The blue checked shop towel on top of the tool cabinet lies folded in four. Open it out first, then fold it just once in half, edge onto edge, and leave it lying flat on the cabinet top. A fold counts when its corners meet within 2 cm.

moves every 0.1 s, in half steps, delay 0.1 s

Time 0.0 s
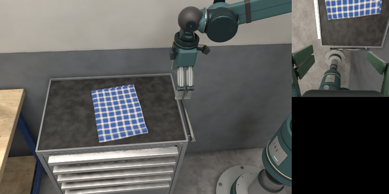C546 R540680446500600500491500600164e692554433

hold
R486508503
R463522506500498500497
R442534510500496500500
R430540512500496500496
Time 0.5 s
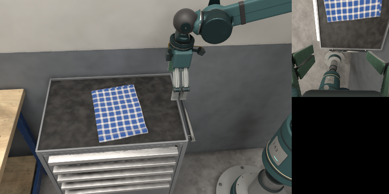C546 R533685448500600500489500599161e683556434

R417546514500496500500
R406554515500494500497
R401558518501494502500
R398558520502494504500
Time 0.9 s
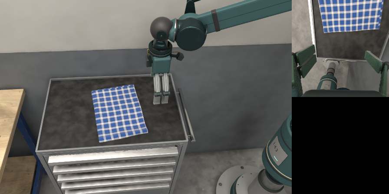C546 R513696451501600500485500599155e660562436

R397558518500494504500
R397560518499494503496
R397560518501492502500
R399560519502492504500
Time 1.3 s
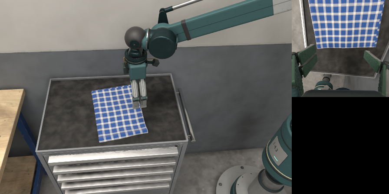C546 R493708455502600499481501598151e642571439

R414560516
R430562512500496504500
R455562508
R478562505
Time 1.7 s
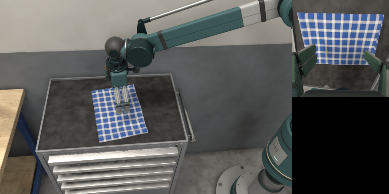C546 R474724458502600500477501597151e619587442

R494550501
R498540501
R501522502
R502508499
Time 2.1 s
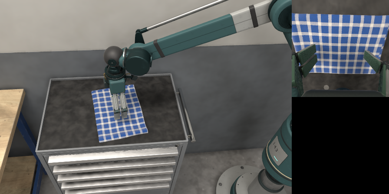C546 R473733458501600500477500597151e616589442

hold
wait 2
R500502500
R498508501
R498510501
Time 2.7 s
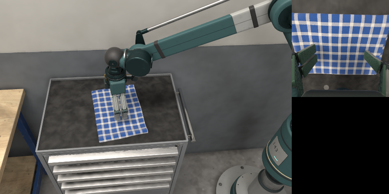C546 R474733458500600500477500597151e616590442

R500510500
R501510502
R500512500
R500512500
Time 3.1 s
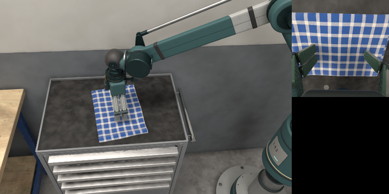C546 R474735458500600500477500597151e615590442

R500510500
R500510500
R500512500
R500512500
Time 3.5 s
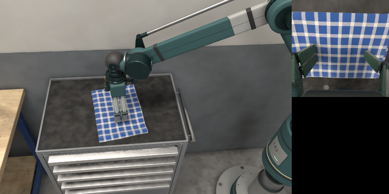C546 R474738458500600500477500597151e614591442

R500510500
R500510500
R498510501501500502500
R500510500
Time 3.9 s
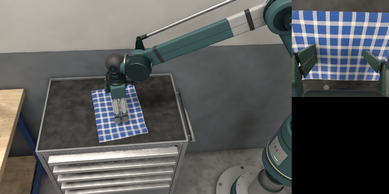C546 R473741458500600500477500597152e613592442

R500500500500500500497
hold
hold
hold
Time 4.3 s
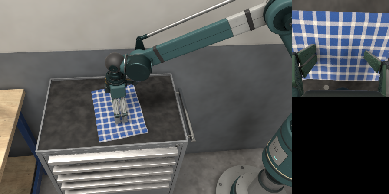C546 R473740458500600500477500597150e613592442

hold
hold
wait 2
R501504502500496500500
R500504509500484500500
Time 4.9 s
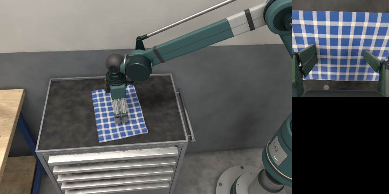C546 R473740458500600500476500597150e613592442

R499504514500472500500
R499504516500468500500
R504504516500468500500
R512504514500468500500
